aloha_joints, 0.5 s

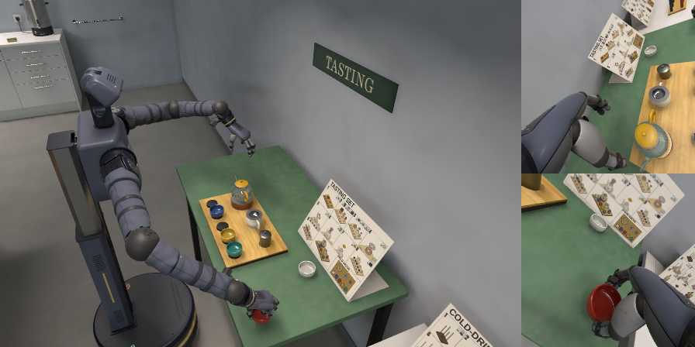R joints 25 85 -63 68 141 -24 -60, 427 -636 61, 0 0 -100, 100 9 0, 61, tips 16 9 124, 24 86 126, 7 85 126, -10 40 60, -21 40 54. L joints 78 28 -68 92 70 -70 15, 595 32 313, 0 0 -100, -71 71 0, 81, tips 15 1 125, 24 -95 126, 6 -95 125, -10 -41 66, -21 -39 59. Torso joints 780. Base. Camera 135 -1361 1186, 31 77 -56, 93 -37 0
[1.357, 0.492, -1.185, 1.597, 1.221, -1.227, 0.263, 0.84, 0.015, 0.001, 0.125, 0.024, -0.095, 0.126, 0.006, -0.095, 0.125, -0.010, -0.041, 0.066, -0.021, -0.039, 0.059, 0.439, 1.475, -1.107, 1.192, 2.463, -0.421, -1.039, 0.64, 0.016, 0.009, 0.124, 0.024, 0.086, 0.126, 0.007, 0.085, 0.126, -0.010, 0.040, 0.060, -0.021, 0.040, 0.054, 0.780, 0.000, 0.000, 0.000]

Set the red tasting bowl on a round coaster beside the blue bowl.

[1.358, 0.494, -1.182, 1.596, 1.225, -1.228, 0.258, 0.85, 0.015, 0.002, 0.125, 0.024, -0.095, 0.126, 0.006, -0.094, 0.125, -0.010, -0.041, 0.065, -0.021, -0.039, 0.059, 0.447, 1.499, -1.109, 1.226, 2.436, -0.418, -0.999, 0.49, 0.015, 0.023, 0.124, 0.023, 0.081, 0.126, 0.007, 0.075, 0.124, -0.010, 0.041, 0.057, -0.021, 0.041, 0.051, 0.781, 0.000, 0.000, 0.000]
